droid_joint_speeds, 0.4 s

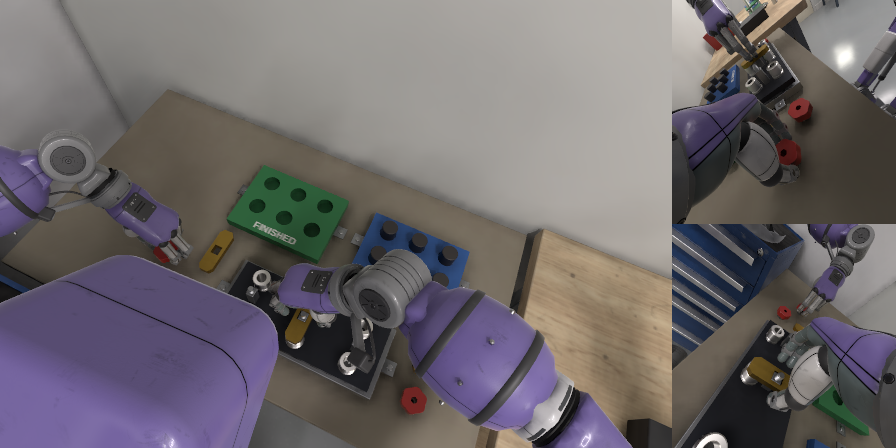R joints 145 39 -104 114 121 -50 -26, 424 -1 86, -1 -1 -100, -3 100 -1, 45, tips 15 17 125, 23 77 125, 6 77 125, -10 40 66. L joints 128 78 -93 105 125 -75 -66, 432 282 34, 0 0 -100, -3 100 0, 34, tips 15 -21 124, 24 -69 125, 6 -70 125, -10 -43 56. Torso joints 330. Camera 262 -84 709, 46 15 -87, 42 -91 7

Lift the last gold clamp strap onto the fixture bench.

[-0.03, 0.00, -0.04, 0.04, -0.09, 0.08, 0.08, 0.83, 0.000, 0.041, 0.000, 0.000, -0.037, 0.000, 0.000, -0.037, 0.000, 0.000, 0.000, 0.000, -0.06, -0.01, -0.01, -0.02, 0.00, 0.03, -0.09, 0.63, -0.001, 0.042, 0.008, 0.005, -0.018, 0.004, 0.000, -0.025, 0.008, 0.000, 0.000, 0.000, 0.000]
